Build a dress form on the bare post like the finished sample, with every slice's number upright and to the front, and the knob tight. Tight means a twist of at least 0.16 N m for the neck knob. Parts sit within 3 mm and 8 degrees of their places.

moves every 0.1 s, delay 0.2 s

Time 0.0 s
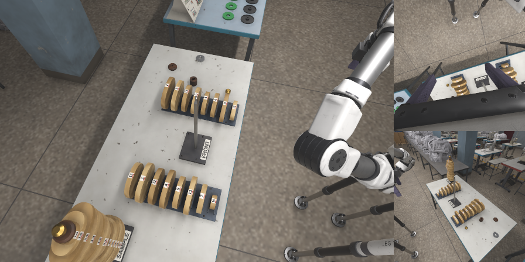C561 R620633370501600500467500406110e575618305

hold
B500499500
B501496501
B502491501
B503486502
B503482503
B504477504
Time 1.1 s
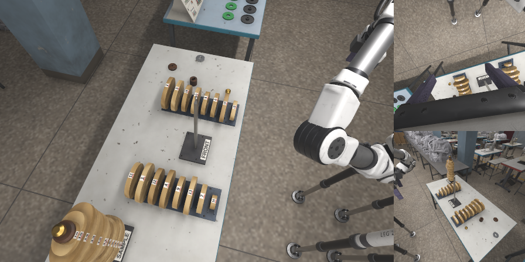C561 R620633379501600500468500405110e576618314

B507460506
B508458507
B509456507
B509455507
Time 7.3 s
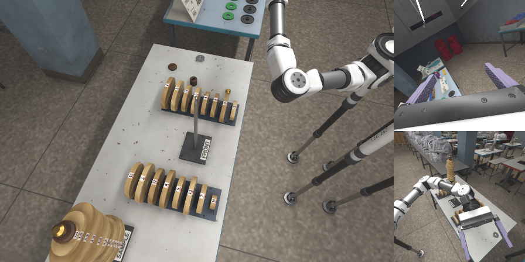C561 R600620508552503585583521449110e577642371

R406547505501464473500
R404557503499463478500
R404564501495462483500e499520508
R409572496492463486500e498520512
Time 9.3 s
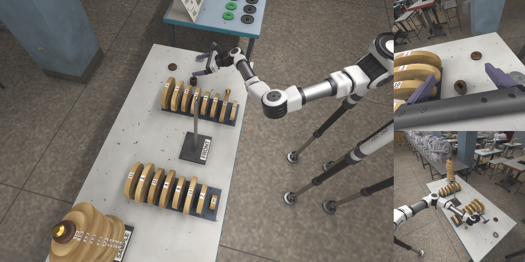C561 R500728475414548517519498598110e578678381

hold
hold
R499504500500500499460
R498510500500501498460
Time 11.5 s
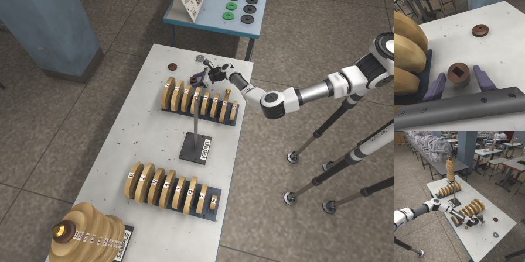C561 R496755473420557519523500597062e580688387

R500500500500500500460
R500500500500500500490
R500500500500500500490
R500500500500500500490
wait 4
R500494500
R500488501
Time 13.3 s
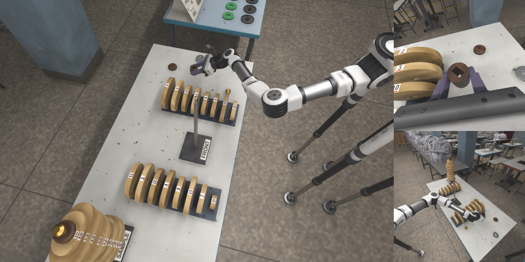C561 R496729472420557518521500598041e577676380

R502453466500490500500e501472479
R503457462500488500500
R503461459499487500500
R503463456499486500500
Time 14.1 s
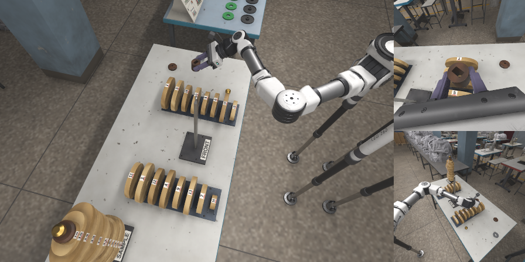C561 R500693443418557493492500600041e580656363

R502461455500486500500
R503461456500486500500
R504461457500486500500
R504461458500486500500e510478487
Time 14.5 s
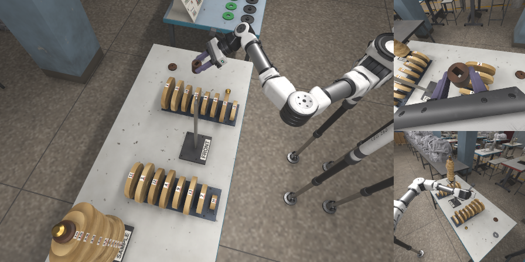C561 R501677425421557478473500596041e584649356

R504461457500486500500e510477489
R504462456499486500500e511479488
R504464455500487500500e512481488
R504466456500488500500
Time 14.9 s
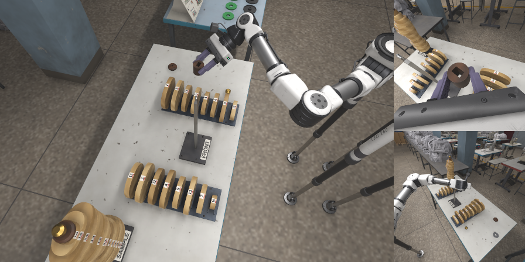C561 R503662407426557464455499589041e588640350

R502472458500490500500
R500481462499492500500
R496490463500495500500
R494497463500497500500
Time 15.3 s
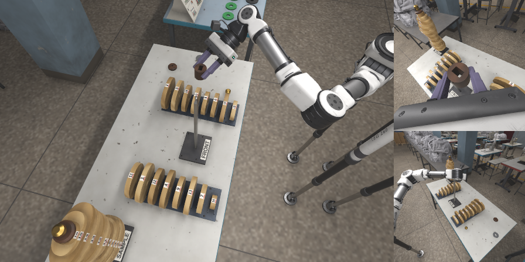C561 R505649390433557453442500581041e593634345

R492501464
R493503468
R494502476
R496501484
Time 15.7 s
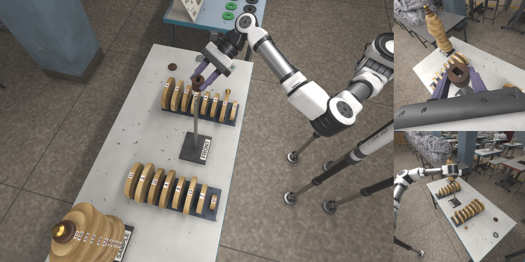C561 R502648375435557450439500579041e598634339

R498501492
hold
R500500500
hold
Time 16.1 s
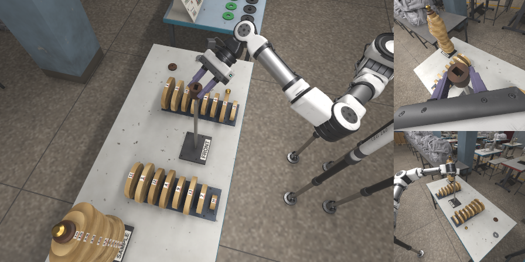C561 R501649370435557450439500579041e601635336

hold
R500504500
R501508500499500500500e501500499
R501512500
R501513500
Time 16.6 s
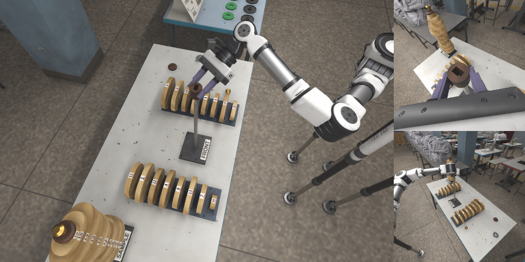C561 R501650370435557450439500579041e601636336

R500514500
R500514500
R500514500
R501514500
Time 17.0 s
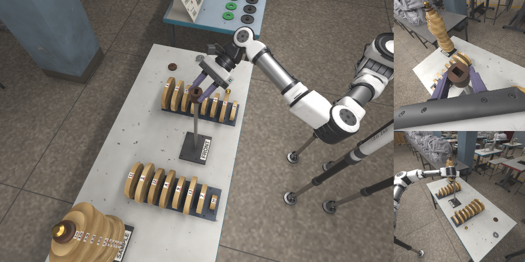C561 R501654370435557450439500579041e602637335

R501514500
R500514500
R499518501
R499524501
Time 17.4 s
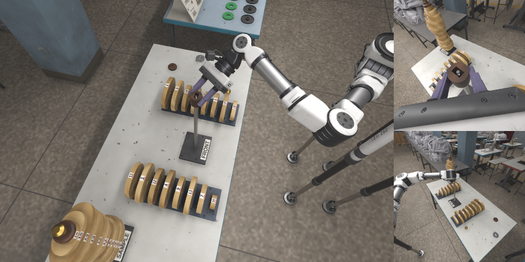C561 R502660370435557450439500579041e602640334

R499532501
R500538500
R500541499e501518498
R500542499e500517498
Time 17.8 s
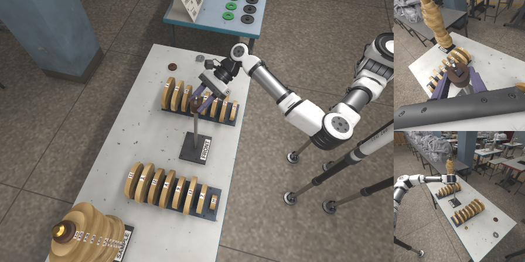C561 R501671370435557449439500579041e601645334

R500542500
R500543501
R499542501
R499542501
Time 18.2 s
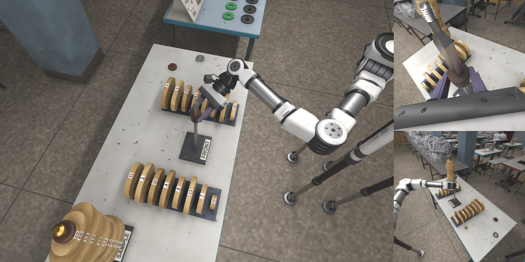C561 R501688370435557449439500579041e602653333

R499542500
R500543501
R500543501
R500542501
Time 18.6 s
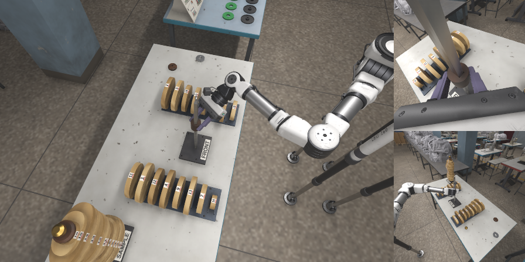C561 R501703370435557449439500579041e602662334

R501542501
R501543501
R501544501e499518507
R500543502
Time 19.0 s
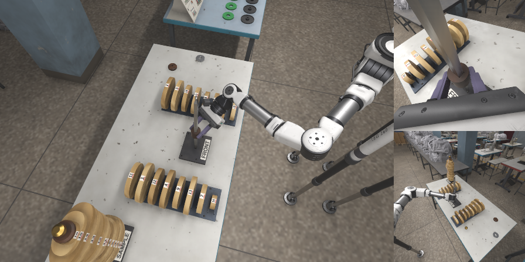C561 R501722370435557449439500579041e602670336

R500541502
R500538503
R500530503
R500523503
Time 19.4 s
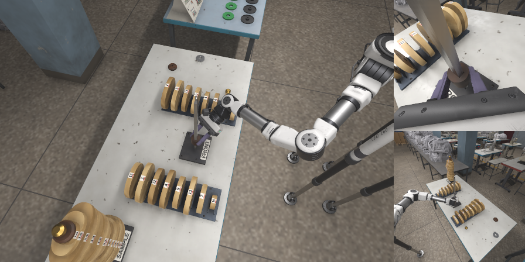C561 R501739370435556449439500579041e602678339

R501517502
R501514502
R501511502
R500508501
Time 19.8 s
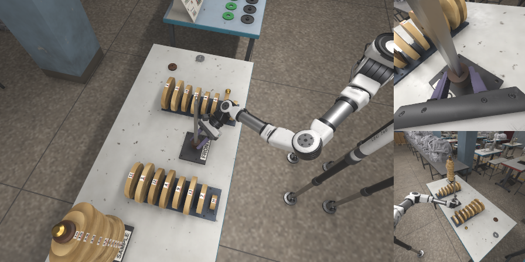C561 R501748370435556449439500579041e602683341

R500505502
hold
hold
hold
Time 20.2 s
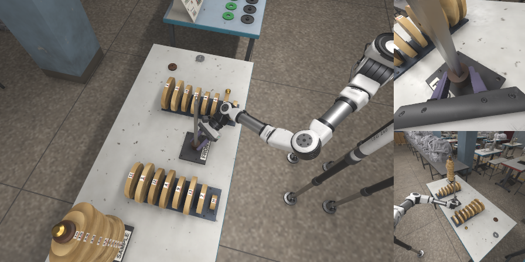C561 R501751370435556449439500579041e602685342

R501500501500500500531
hold
hold
R500499502
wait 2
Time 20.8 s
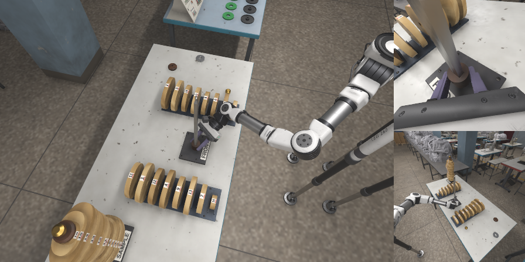C561 R501751370435556449439500579041e602685342

hold
hold
hold
hold
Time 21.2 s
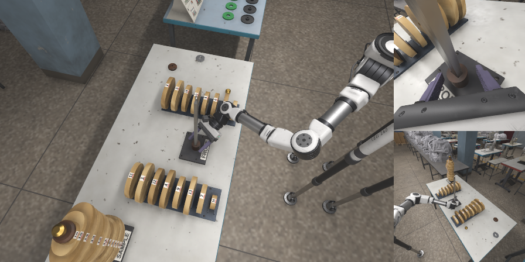C561 R501751370435556449439500579072e602685342

hold
R503496501
R506492504
R511485508
R514479511
R517474513500501500500
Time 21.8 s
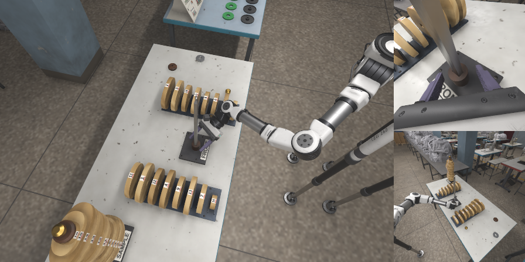C561 R503749371435556449439500579072e602685342

R516470514500502499500
R514464517500505499500
R511457519500507500500
R510454523500509500500
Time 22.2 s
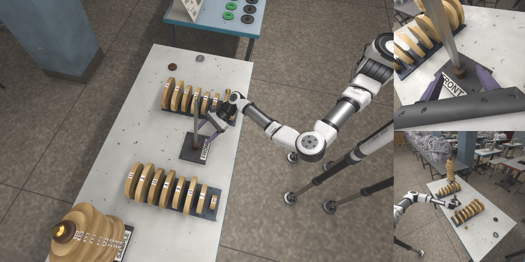C561 R509738377434557451441501580072e604681338

R508454528501511500500
R507461537501513500500
R505471546500514499500
R502483553500514499500
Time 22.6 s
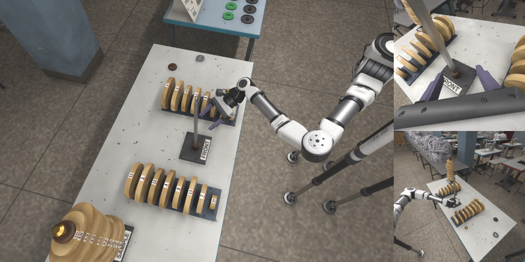C561 R513722385429557459450500587072e604672335

R499491556500514499500
R497497557500514499500
R497499558500513499500e476496528
R497500560500513499500
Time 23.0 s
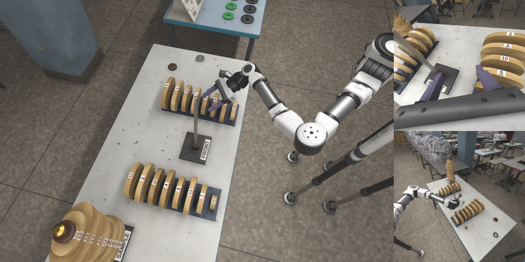C561 R513713408422558476470500595072e598668340

R498501560500514498500
R497501559500514498500
R497501559500514499500
R497501560501513499500
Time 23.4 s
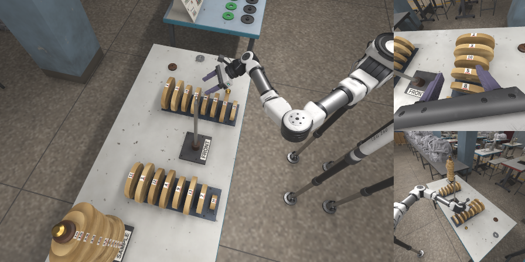C561 R512713432421560490489501599072e588667351

R498502560501513499500
R497502558500514499500
R497502557500514499500
R498501557500514499500
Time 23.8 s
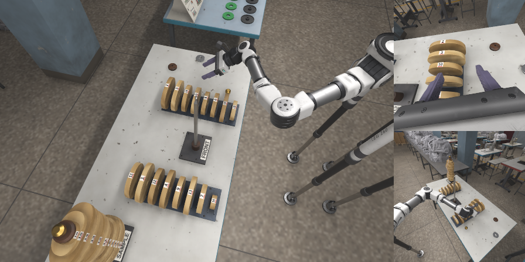C561 R510714456421561505507501600072e580668365

R499501558501514498500
R500503557500513498500
R500506554500513499500
R500511550500511499500
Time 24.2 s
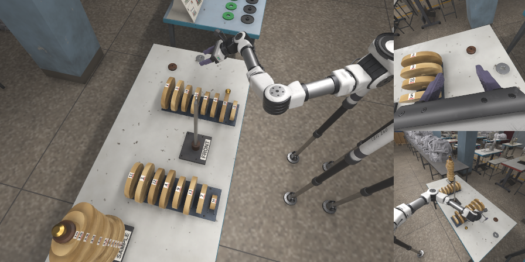C561 R509714479425563520526500597072e575667379

R498516545501509500500
R499520539501507500500
R499523532500506500500
R499525526500505500500
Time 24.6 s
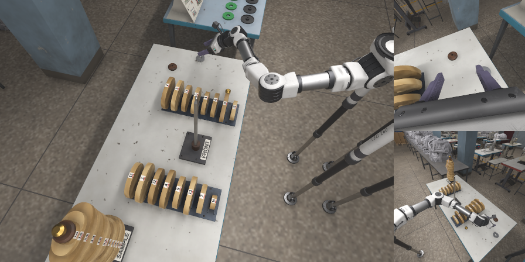C561 R508719499429563530539500592072e573669393

R498527523500503500500
R498529521500502500500e504511524
R499530521500502500500
R499531519
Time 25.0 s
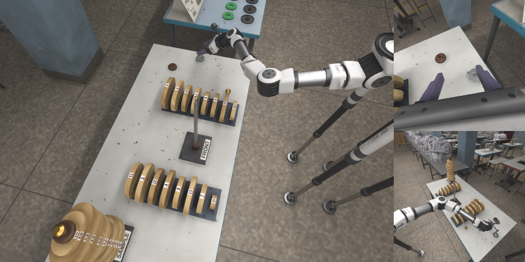C561 R507730510431564534544500590072e574674404

R499532518
R498531517500501500500
R499529516500502500500
R500521513
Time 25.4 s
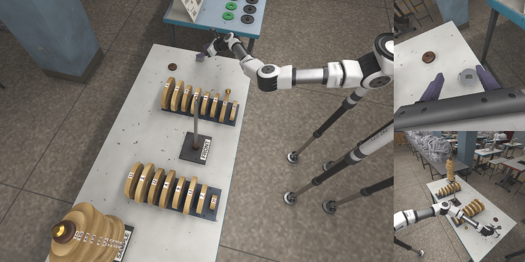C561 R506742518432564535546500589072e576679414

R501514509
R500506504
hold
hold
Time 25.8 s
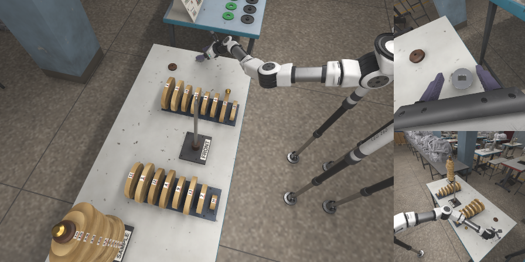C561 R506750523432564536547500588072e579683422

hold
R499503500
R499506500
R499509500
R499509501
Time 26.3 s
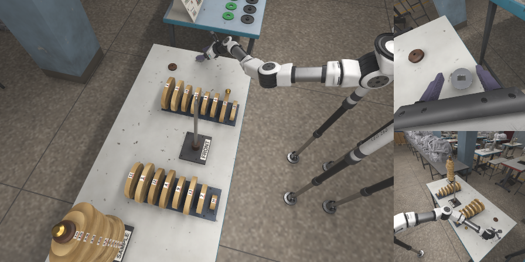C561 R506751523432564536547500588072e580684422

R499510501
R500510501
R500509500
R499507499
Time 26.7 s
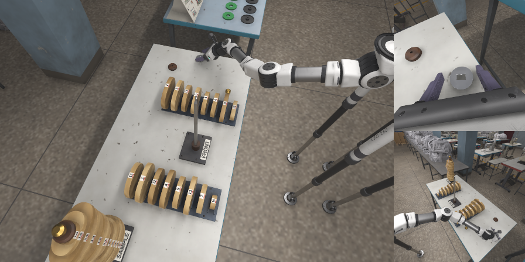C561 R506754523432564536547500588072e581686424

R500504500
R500502500
hold
R500500500500500500460
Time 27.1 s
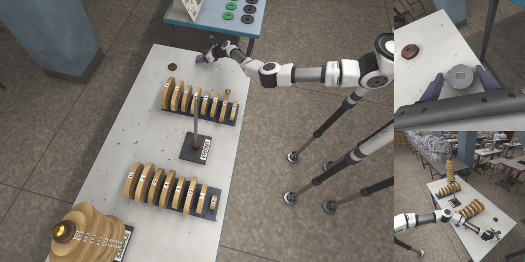C561 R505757523432564536547500588072e582687425

R500500500500500500460
R500500500500500500460
R500500500500500500460
R500500500500500500460
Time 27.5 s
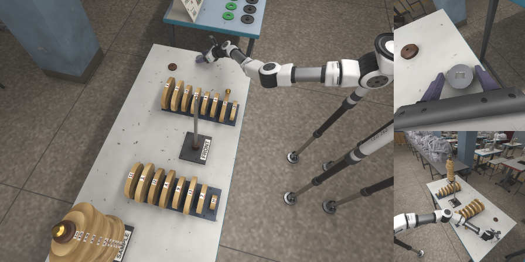C561 R506758523432564536547500588061e582687425

R500500500500500500490
R500500500500500500490
R500500500500500500490
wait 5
R500495499
R499489499
R499482498
R500477497
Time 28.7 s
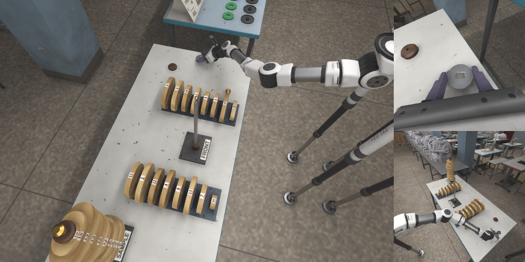C561 R506757523432564536547500588055e582687425

R500470495
R500464494
R501455492500499500500e488476482
R501448490500498500500e488471480
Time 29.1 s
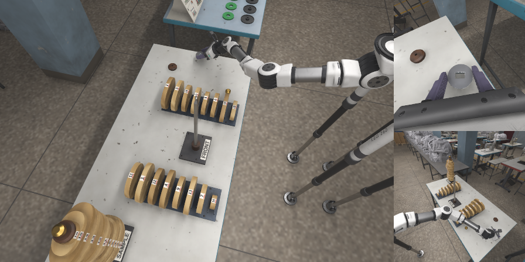C561 R505748522432564536547500588055e579683421

R500445486500498500500e488470479
R500447481500498500500
R499451472500497500500
R499455465500496499500
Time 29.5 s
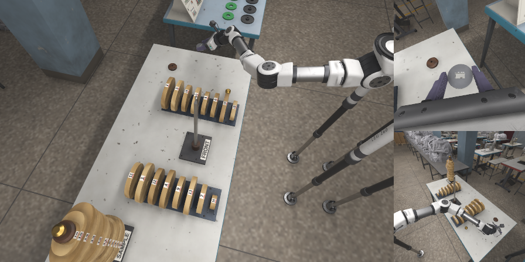C561 R506731518431564535546500589055e574673413

R498461459500496499500
R499466455500495500500
R499470452500495500500
R498471451500495500500
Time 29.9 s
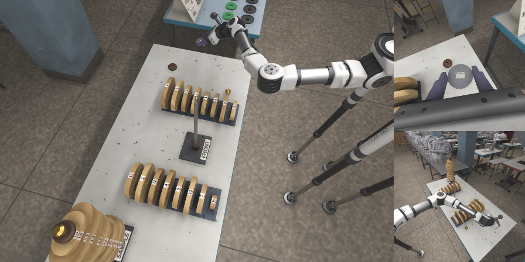C561 R506712507430564532542500591055e572664399

R497472450500495500500e505481459
R498473449500495500500
R499473448500495500500
R499473448500495499500
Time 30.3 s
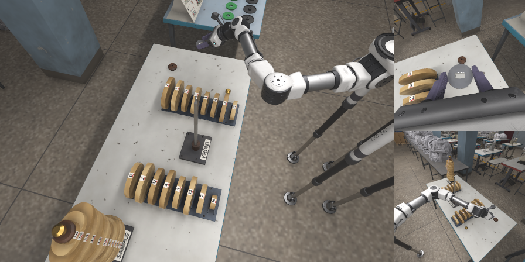C561 R506698485428564527535500594055e573657382

R499473448500495499500
R498474448500495500500
R498474449500495500500
R499473450500495500500
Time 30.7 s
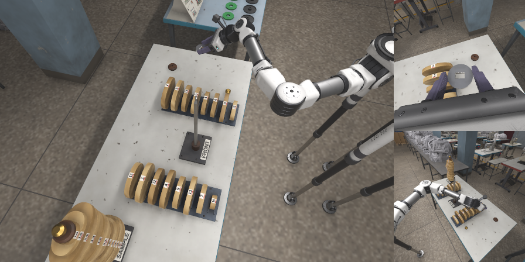C561 R506689467427564523530500595055e579651365

R500473450499495500500
R500473450499495500500
R500472449500495500500e524485469
R500472449500495500500e526485469
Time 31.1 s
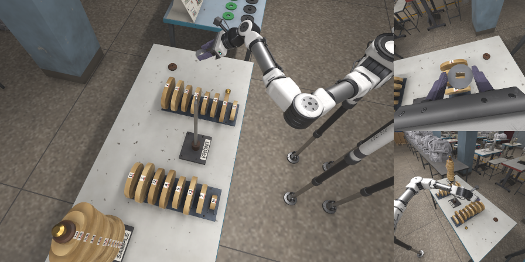C561 R507677444425564518523500597055e587646351

R500472448500495500500e527486471
R500473449500495500500
R500473450500495500500
R500472451500495500500
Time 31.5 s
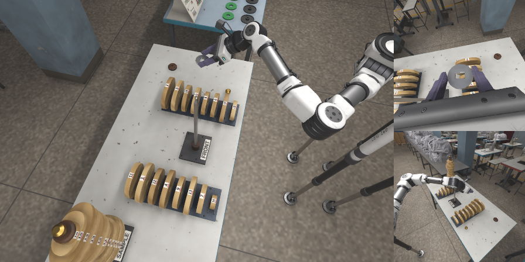C561 R507667426424564513517500599055e597640339

R499474451500495500500
R498476451500496500500
R496482454500497500500e521495486
R494487458500497500500e518497488
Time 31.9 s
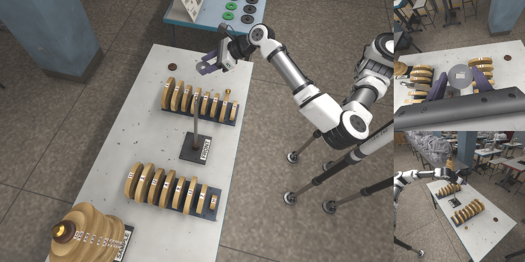C561 R507656406423564508510500599055e608637330

R492494461e515501490
R492498463
R491503465
R491505469
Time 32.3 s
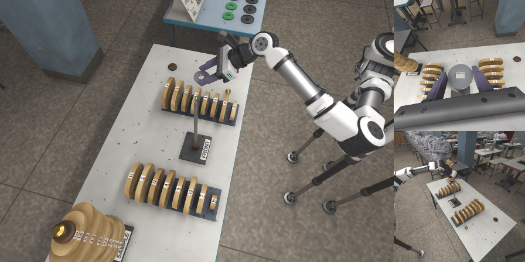C561 R506649386423564504506500600055e615636325

R492506476
R494504484
hold
R499501498
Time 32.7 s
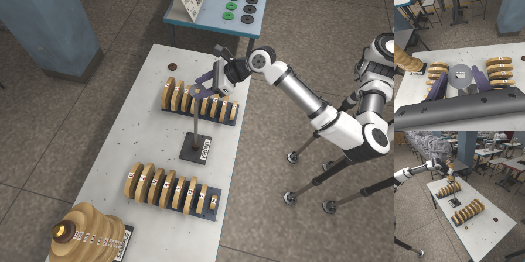C561 R502651373423564504505500600055e619640322

R500500500
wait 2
R500504500
R499508500499500499500
R499512500
